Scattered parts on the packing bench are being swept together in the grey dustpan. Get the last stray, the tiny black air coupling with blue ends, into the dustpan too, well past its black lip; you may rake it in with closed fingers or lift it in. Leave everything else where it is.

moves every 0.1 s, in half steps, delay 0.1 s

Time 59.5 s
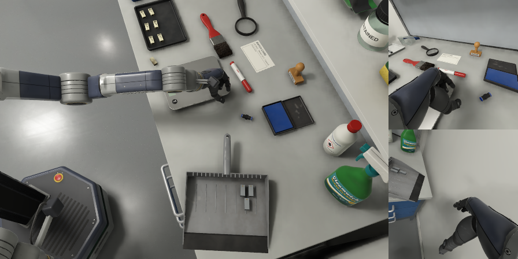C566 R443680247500600500589500455096t515488623i521606624m504606625r487607622l472604602e370685239 L517729385545587479457500410018t515476625i515430625m506457574r490460566l479461560e404701374

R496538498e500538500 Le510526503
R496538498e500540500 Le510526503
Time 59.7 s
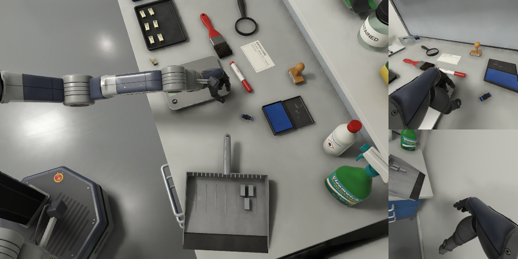C566 R443684247500600500589500455096t515488623i521606624m504606625r487607622l472604602e370690239 L517729385545587479457500410018t515476625i515430625m506457574r490460566l479461560e405705374

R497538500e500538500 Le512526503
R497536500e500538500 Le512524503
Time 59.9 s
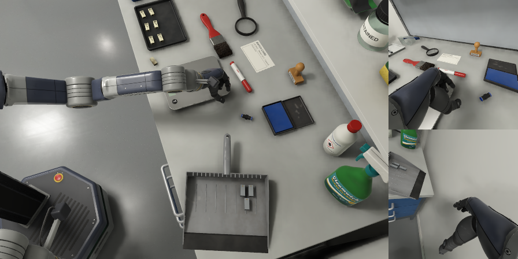C566 R442689246500600500589500455096t515488623i521606624m504606625r487607622l472604602e369694239 L517729385545587479457500410018t515476625i515430625m506457574r490460566l479461560e406708375

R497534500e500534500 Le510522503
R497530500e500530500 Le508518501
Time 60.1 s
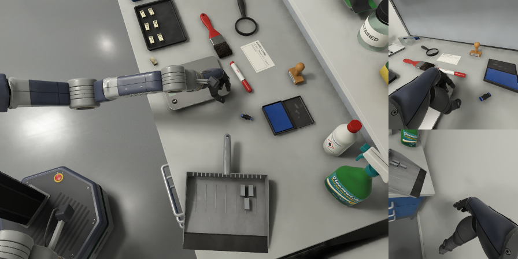C566 R443693246500600500589500455096t515488623i521606624m504606625r487607622l472604602e370699239 L517729385545587479457500410018t515476625i515430625m506457574r490460566l479461560e407711375

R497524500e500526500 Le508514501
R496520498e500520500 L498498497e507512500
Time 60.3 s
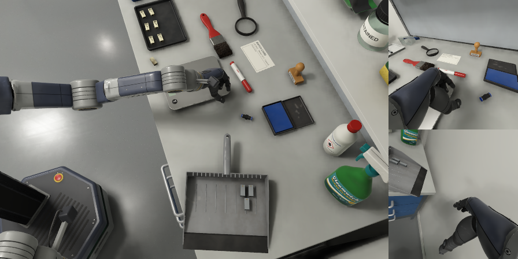C566 R443697247500600500589500455096t515488623i521606624m504606625r487607622l472604602e370702239 L517729385545587479457500410018t515476625i515430625m506457574r490460566l479461560e408713375

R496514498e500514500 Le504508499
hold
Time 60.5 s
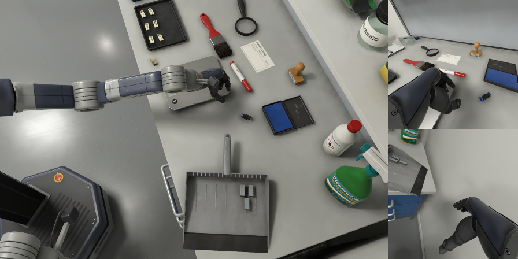C566 R443699246500600500589500455096t515488623i521606624m504606625r487607622l472604602e370704239 L517729385545587479457500410018t515476625i515430625m506457574r490460566l479461560e408715376

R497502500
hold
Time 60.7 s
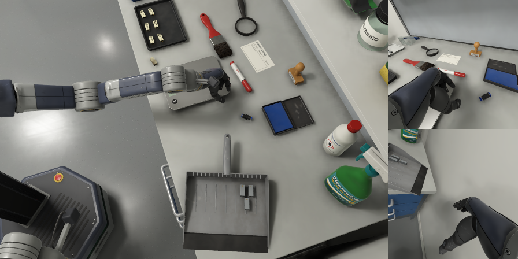C566 R443700246500600500589500455096t515488623i521606624m504606625r487607622l472604602e370705239 L517729385545587479457500410018t515476625i515430625m506457574r490460566l479461560e408715376

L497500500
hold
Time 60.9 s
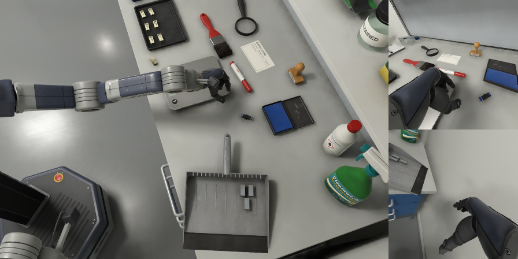C566 R443700246500600500589500455096t515488623i521606624m504606625r487607622l472604602e369705239 L517729385545587479457500410018t515476625i515430625m506457574r490460566l479461560e408715376

hold
L510498487500500497500
L525498473498500494500
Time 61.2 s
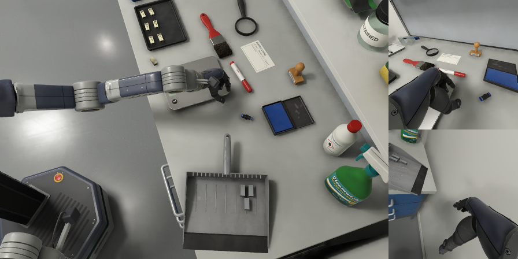C566 R443700246500600500589500455096t515488623i521606624m504606625r487607622l472604602e369705239 L517729385545587479457500410018t515476625i515430625m506457574r490460566l479461560e408715376

L538500461497498492500
L548504454496496491500
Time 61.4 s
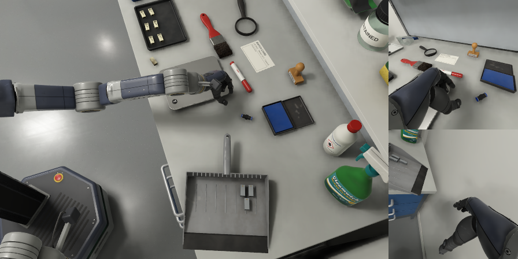C566 R442700247500600500589500455096t515488623i521606624m504606625r487607622l472604602e369705239 L520729382547586478457500410018t515476625i515430625m506457574r490460566l479461560e410714374

L546516455496498491500
L541526461497498492500
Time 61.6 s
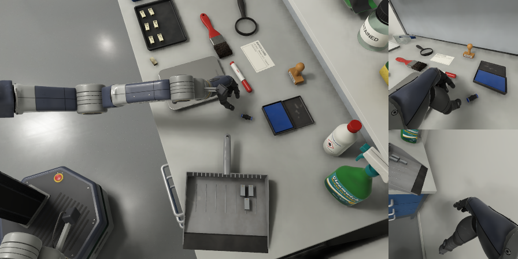C566 R443700246500600500589500455096t515488623i521606624m504606625r487607622l472604602e369705239 L526730377550584477458500409018t515476625i515430625m506457574r490460566l479461560e413711370

R496498501 L529530475
L518530484
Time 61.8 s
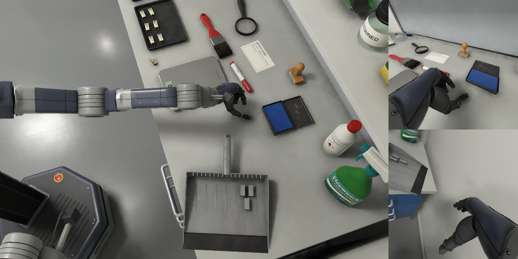C566 R443700246500600500589500455096t515488623i521606624m504606625r487607622l472604602e369705239 L531733372552582476459500409018t515476625i515430625m506457574r490460566l479461560e416709367

L510526493
L504518495
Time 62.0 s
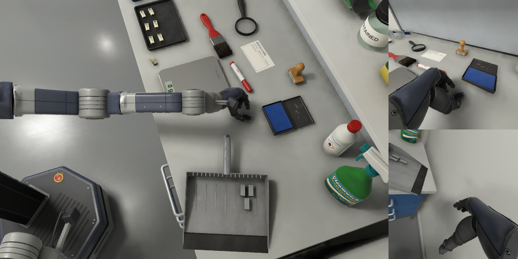C566 R443700247500600500589500455096t515488623i521606624m504606625r487607622l472604602e370705239 L533737371552582476459500409018t515476625i515430625m506457574r490460566l479461560e417707365

L499508498
hold
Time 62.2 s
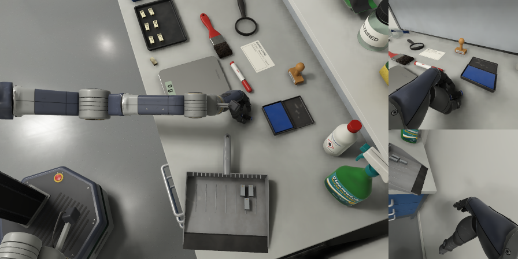C566 R442700247500600500589500455096t515488623i521606624m504606625r487607622l472604602e370705239 L534739370552582476459500409018t515476625i515430625m506457574r490460566l479461560e417707364

hold
Lt500501500
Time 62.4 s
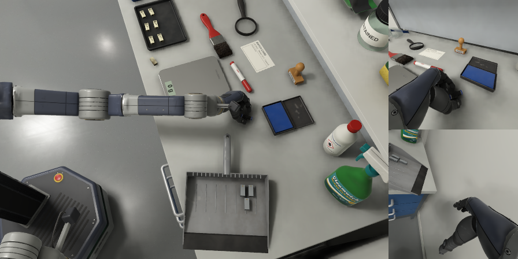C566 R442700247500600500589500455096t515488623i521606624m504606625r487607622l472604602e370705239 L534739370552582476459500409018t515476625i515430625m506457574r490460566l479461560e418706363

Lt500494500i500504500
Li500505500
Li500505500
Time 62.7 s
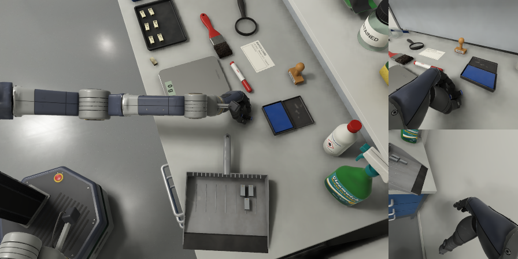C566 R442700247500600500589500455096t515488623i521606624m504606625r487607622l472604602e369705239 L534739370552582476459500409015t515474625i515431625m506457574r490460566l479461560e418706363

Lt499495500i500505500
Lt499496500i500505500
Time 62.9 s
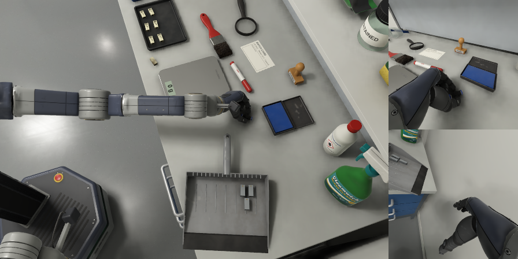C566 R442700247500600500589500455096t515488623i521606624m504606625r487607622l472604602e370705239 L534740370552582476459500409010t516471625i515434625m506457574r490460566l479461560e418706363

Lt499495500i500505500
Lt499495500i500505500
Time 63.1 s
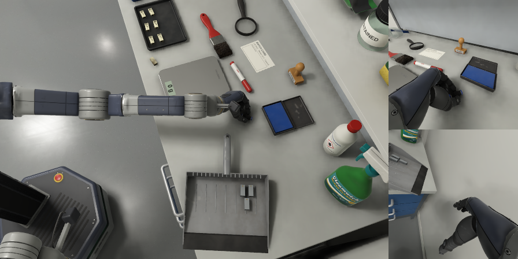C566 R442700247500600500589500455096t515488623i521606624m504606625r487607622l472604602e370705239 L534739370552582476459500409006t516469625i515437626m506457574r490460566l479461560e418706363

Lt500495500i501505500
Lt500494500i501506500
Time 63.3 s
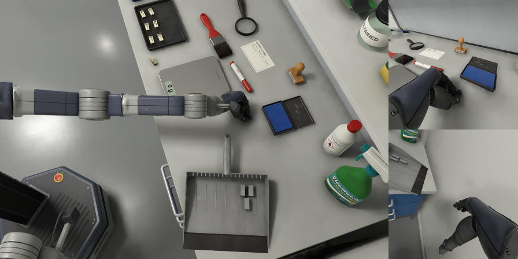C566 R442700247500600500589500455096t515488623i521606624m504606625r487607622l472604602e370705239 L534739370552582476459500409003t516466625i515440626m506457574r490460566l479461560e418706363

Lt500495499i501504499
Lt500489496i501510496m500500498r500500498l500499498
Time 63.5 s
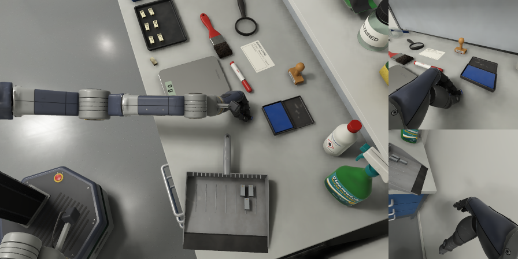C566 R442700247500600500589500455096t515488623i521606624m504606625r487607622l472604602e370705239 L534739370552582476459500409002t516465626i516441626m506457574r490460566l479461560e417706364

Lt500484494i502515494m500500497r500500497l501500497
Lt500490496i501509496m500500497l501500497
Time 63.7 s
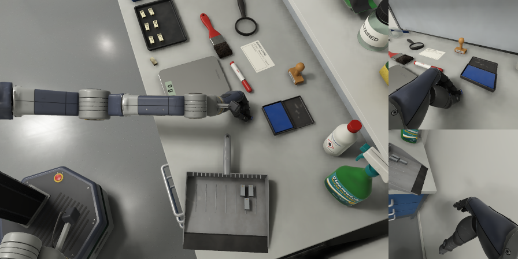C566 R442700247500600500589500455096t515488623i521606624m504606625r487607622l472604602e370705239 L534740370552582476459500409001t516465625i516442626m506457574r490460565l479461559e417706364

Lt500492497i501507497m500500497r500500497l501500497
Lm500500497r500500497
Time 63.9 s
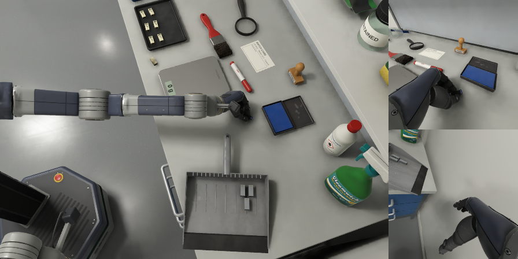C566 R442700247500600500589500455096t515488623i521606624m504606625r487607622l472604602e370705239 L534740370552582476459500409001t516464625i516442625m506456572r490460563l479461557e418706363

Li501507498m500500497l500500498
Lm500500497r500500497l500500498
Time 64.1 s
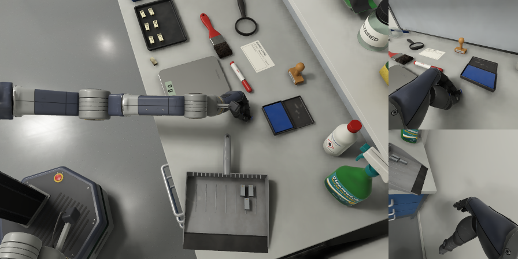C566 R442700247500600500589500455096t515488623i521606624m504606625r487607622l472604602e370705239 L534740370552582476459500409001t516465624i516441625m506456570r491460561l479461555e418706363

L496496498
L496484498t500493498i501508498m500500497r500499497l500499498
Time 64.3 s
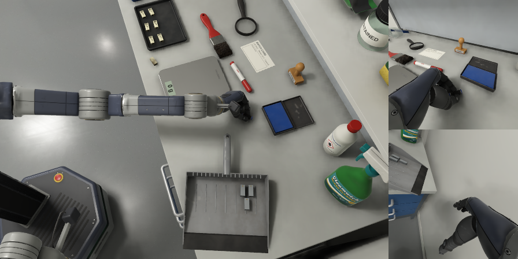C566 R442700247500600500589500455096t515488623i521606624m504606625r487607622l472604602e370705239 L534740370552582476459500409001t516464624i516441625m506456568r491460560l479461554e418706363

L496470498
L495454496m500500497
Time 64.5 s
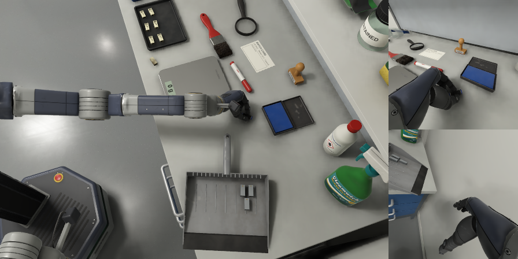C566 R443700247500600500589500455096t515488623i521606624m504606625r487607622l472604602e370705239 L534738370552582477459500409001t515464624i516441626m506456567r491459558l479460553e418706364

L492448493m500499498r499499499l500499499
L490454490
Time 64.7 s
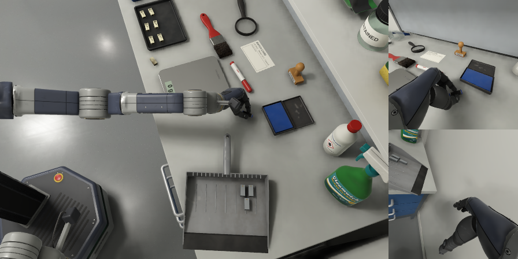C566 R442700247500600500589500455096t515488623i521606624m504606625r487607622l472604602e370705239 L534731369552582476459500409001t515465624i516441626m506456565r490459558l479459552e418705364

L487466490
L491482494
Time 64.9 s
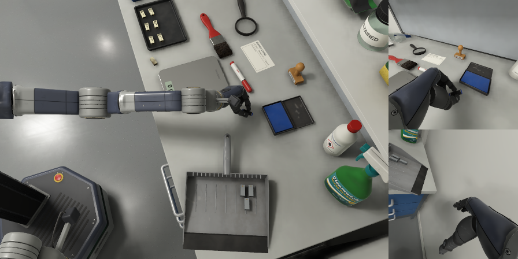C566 R442700247500600500589500455096t515488623i521606624m504606625r487607622l472604602e369705239 L533728368552582477459500409001t515465624i516441626m506455564r490458557l478459552e418705364

L496494498
hold
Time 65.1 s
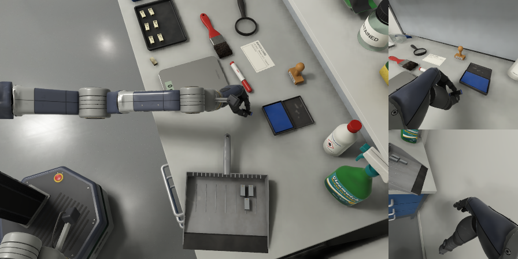C566 R442700247500600500589500455096t515488623i521606624m504606625r487607622l472604602e369705239 L533727368552582477459500409001t515465624i516441626m506455564r490458557l478459552e418705364

hold
L492482483502502499500
L487468462503504500500e504496495
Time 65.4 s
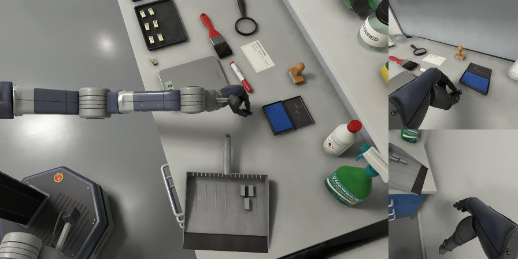C566 R443700247500600500589500455096t515488623i521606624m504606625r487607622l472604602e370705239 L533727368552582476459500409001t515465624i516441626m506455564r490458557l478459552e418705364

L478456439504506502500e508494487
L474450419505506504500e509490476
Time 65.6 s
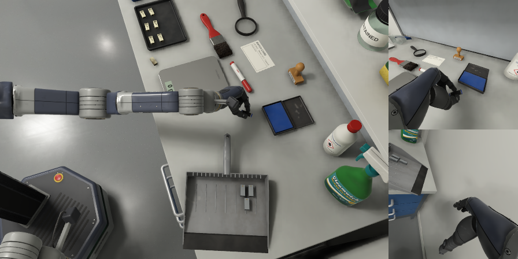C566 R443700247500600500589500455096t515488623i521606624m504606625r487607622l472604602e370705239 L532724364552582477458501409001t515465624i516441626m506455564r490458557l478459552e418705364

L471456406506508505500t501492498i501509497m500500499r500499499e510488467
L469462400508510507500t501490497i502511496e511486464
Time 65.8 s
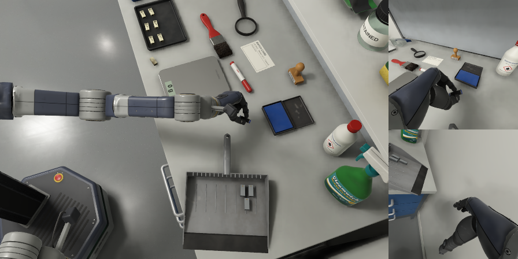C566 R442700247500600500589500455096t515488623i521606624m504606625r487607622l472604602e370705239 L529719356550583477456502410001t515465624i516441626m506455564r490458557l478459552e419705362

L468472399508512507500t501492498i501509497l500499499
L467478397508512507500t501489497i501510497m500500499r500499499
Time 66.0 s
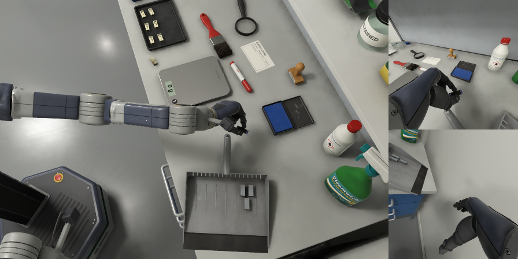C566 R442700246500600500589500455096t515488623i521606624m504606625r487607622l472604602e370705239 L526715345548585478453503412001t515465624i516442625m506455564r490458557l478459552e420704358

L467488397508512507500t501491497i501508497
L467496394509512506500t501492498i501507498
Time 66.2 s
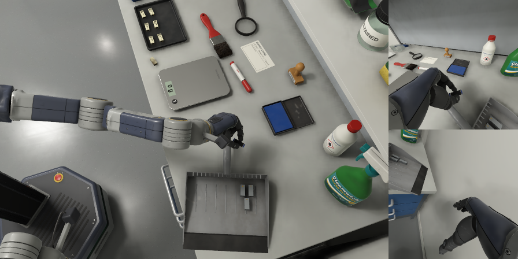C566 R442700247500600500589500455096t515488623i521606624m504606625r487607622l472604602e370705239 L522713333544587478448505414001t515465624i516442625m506455563r490457556l478458551e420703353

L467508394509512506500
L468518399508512507500m500500501l500501501
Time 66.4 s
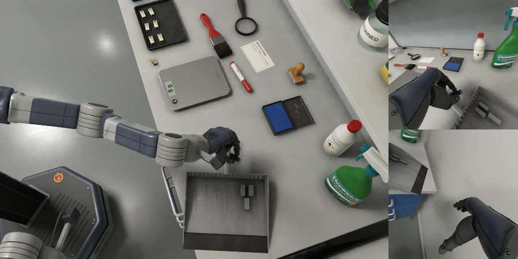C566 R442700247500600500589500455096t515488623i521606624m504606625r487607622l472604602e370705239 L519713322542589479444507417001t515465624i516441625m506455563r490457556l478458551e421702348

L469534403506510505500r500500501
L472548411505510504500
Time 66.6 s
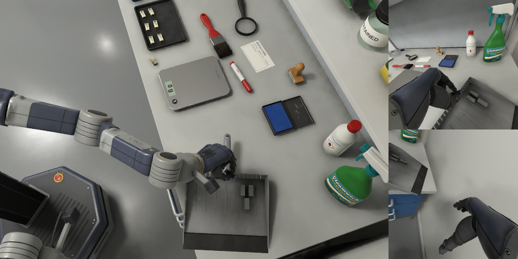C566 R442700246500600500589500455096t515488623i521606624m504606625r487607622l472604602e370705239 L515715310538590480441508420001t515465625i516441626m506455563r490457556l478458551e420702342

L476562428504508505500e489508466
L480568447502506503500
